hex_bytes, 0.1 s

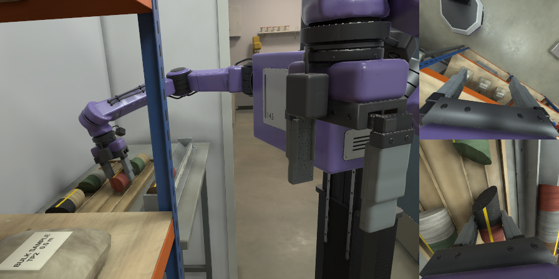R -297 360 880, 26 97 -1, 96 -26 -9, 51. L 114 133 270, 0 100 0, 33 0 -94, 94. Base. Camera 403, -1 27 96, 100 5 0

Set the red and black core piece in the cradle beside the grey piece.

82A85A77A83B7FF7F5910800800800800800800000800800800
